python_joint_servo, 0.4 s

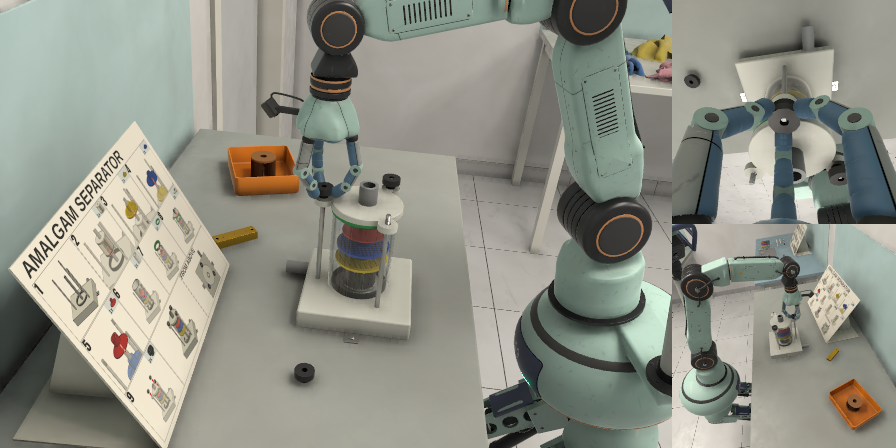R joints -6 4 88 -1 77 142, 443 43 208, 0 0 -100, -72 -70 0, 22, tips 0 -18 146, 16 9 145, -18 10 146. Torso joints 155. Base. Camera 487 968 685, -6 -86 -51, -100 3 7
arm.servo_j([-0.102, 0.075, 1.530, -0.017, 1.338, 2.476])
arm.gripper.move(0.022)
arm.move_thumb(0.000, -0.018, 0.146)
arm.move_index(0.016, 0.009, 0.145)
arm.move_middle(-0.018, 0.010, 0.146)
torso.move(0.155)
base.move(0.000, 0.000, 0.000)

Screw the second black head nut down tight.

arm.servo_j([-0.102, 0.075, 1.530, -0.020, 1.342, 2.840])
arm.move_thumb(0.000, -0.020, 0.146)
arm.move_index(0.018, 0.009, 0.146)
arm.move_middle(-0.020, 0.010, 0.146)
